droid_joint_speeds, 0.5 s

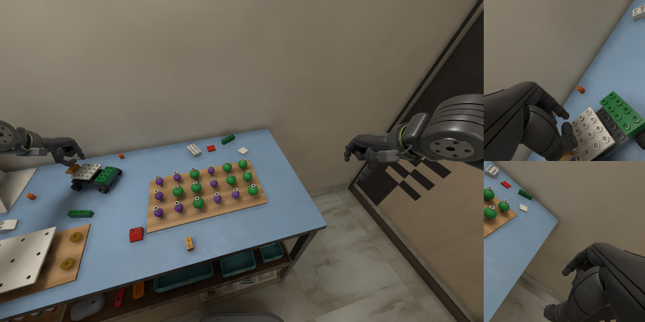R joints 119 82 -107 134 75 -69 46, 432 -270 198, 0 -1 -100, 98 17 -1, 30, tips 13 10 105, 12 69 105, 5 36 63, -8 34 55, -18 33 50. L joints 90 80 -96 78 97 -47 -10, 540 522 104, 0 0 -100, -100 10 0, 4, tips 16 -32 89, 12 -61 108, 5 -36 62, -9 -34 56, -19 -32 50. Torso joints 633. Base. Head 0 46. Camera 133 1 525, 70 0 -72, 0 -100 0

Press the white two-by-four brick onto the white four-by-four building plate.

[0.00, 0.00, 0.00, 0.00, 0.00, 0.00, 0.00, 0.63, 0.000, 0.000, 0.000, 0.000, 0.000, 0.000, 0.000, 0.000, 0.000, 0.000, 0.000, 0.000, 0.000, 0.000, 0.000, 0.00, 0.00, 0.00, 0.00, 0.00, 0.00, 0.00, 0.25, -0.002, 0.039, -0.004, 0.002, -0.018, -0.005, 0.000, 0.000, 0.000, 0.000, 0.000, 0.000, 0.002, 0.000, 0.000, 0.000, 0.000, 0.000, 0.000, 0.00, 0.00]
